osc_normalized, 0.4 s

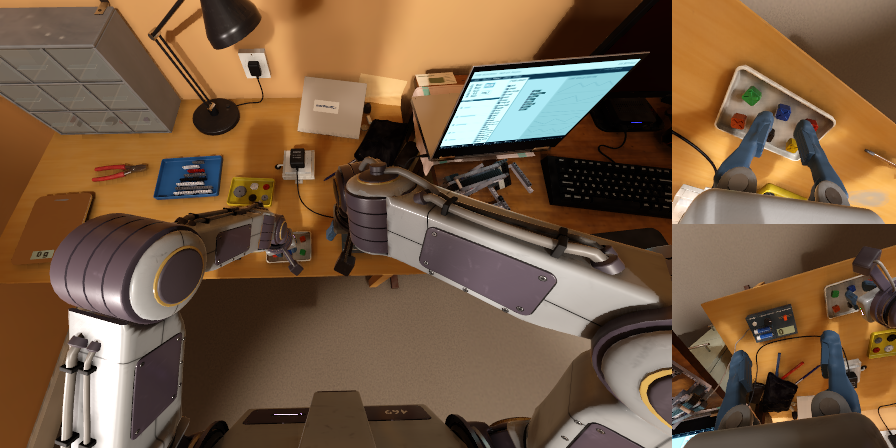R 366 -37 875, 0 0 -100, 0 100 0, 72. L 388 133 679, 0 -1 -100, -32 95 -1, 23. Base. Camera 216 -1 1312, 36 -1 -93, -2 -100 0

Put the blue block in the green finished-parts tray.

[0.000, 0.000, 0.000, 0.000, 0.000, 0.000, -1.00, 0.001, -0.005, -0.062, 0.001, 0.003, 0.023, 0.37, 0.000, 0.000, 0.000]
